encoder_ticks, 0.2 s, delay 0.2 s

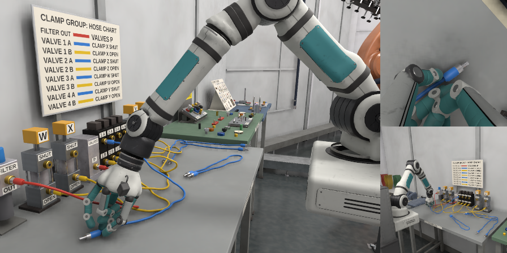R joints -27 38 103 44 21 6, 591 341 18, 22 40 -89, 94 -33 9, 22, tips 0 -16 146, -20 6 93, 16 22 146, -8 12 147, 12 4 125. Torso joints 670. Base. Camera 159 806 393, 40 -89 -22, -91 -42 1
1742,2477,3224,2545,2293,2117,22,0,-16,146,-20,6,93,16,22,146,-8,12,147,12,4,125,670,0,0,2048

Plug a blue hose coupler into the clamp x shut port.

1742,2480,3223,2548,2293,2114,29,0,-17,147,-20,6,93,15,21,146,-17,18,148,12,4,124,670,0,0,2048
